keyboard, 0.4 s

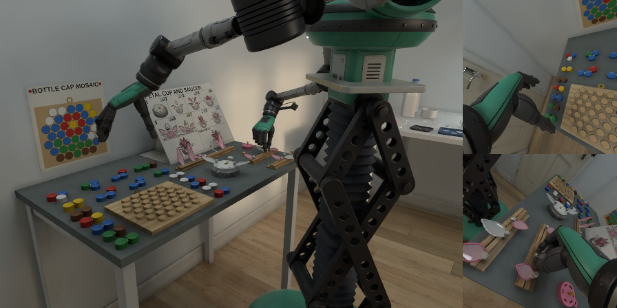R 149 443 1369, 4 100 -5, -56 -2 -83, 1, tips 15 34 124, 16 57 125, 6 43 73, -10 40 65, -21 39 58. L -250 230 814, 0 100 0, 99 0 11, 96, tips 15 12 123, 21 -106 124, 4 -106 125, -13 -107 122, -28 -104 102. Base. Camera 476, 0 32 95, 100 -1 0

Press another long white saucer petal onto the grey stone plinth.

R> r13 x1 thumb 0 3 0 index 0 -1 1 middle 0 0 -3 ring 0 0 -2 little 1 1 -1
